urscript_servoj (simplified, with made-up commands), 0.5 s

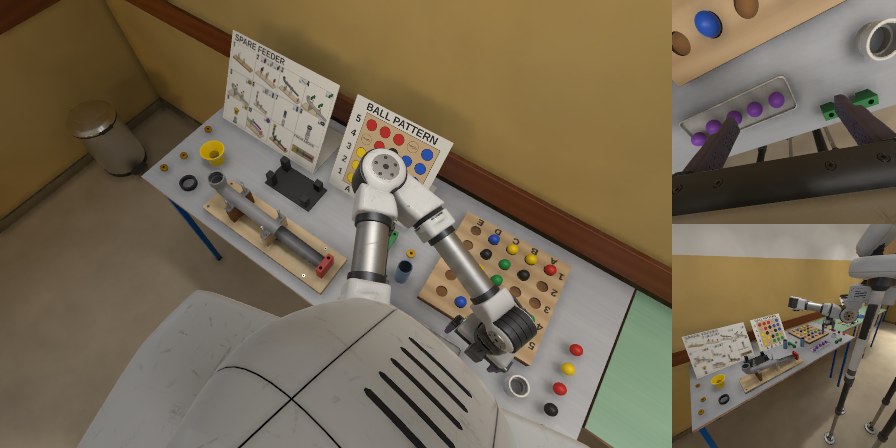R joints -21 98 101 145 95 78 -100, 420 -214 881, 0 0 -100, -40 -91 0, 110. Torso joints 665. Base. Camera 188 20 1770, 42 18 -89, 37 -93 -1
servoj([-0.3654, 1.7021, 1.7664, 2.5318, 1.6555, 1.3549, -1.7474])
rq_move(0)
set_torso([0.665])
set_base([0.000, 0.000, 0.0000])

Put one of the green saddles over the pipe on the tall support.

servoj([0.0507, 1.5929, 1.8448, 2.4518, 1.7705, 1.3800, -2.3099])
